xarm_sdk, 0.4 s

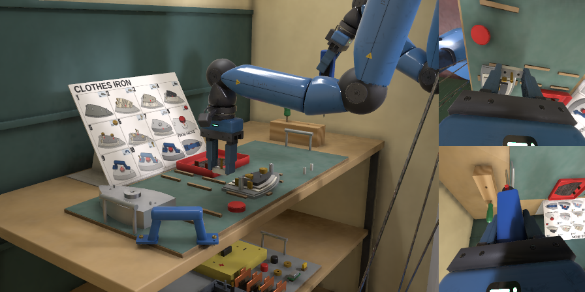R 463 -279 289, 49 8 -86, -17 99 0, 46. L 475 268 86, 0 0 -100, 100 -2 0, 43. Base. Camera -165 1154 427, 57 -78 -26, -81 -59 1
right.set_servo_cartesian([463.0, -279.2, 289.0, -179.9, 30.1, -170.1])
right.set_gripper_position(417)
left.set_servo_cartesian([474.8, 268.0, 85.6, 179.9, -0.2, 88.9])
left.set_gripper_position(391)
base.move(0.0, 0.0, 0.0)

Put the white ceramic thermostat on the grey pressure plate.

right.set_servo_cartesian([462.2, -279.5, 290.2, -179.9, 30.2, -170.1])
right.set_gripper_position(327)
left.set_servo_cartesian([444.2, 178.8, 83.2, 180.3, 0.0, 87.6])
left.set_gripper_position(302)
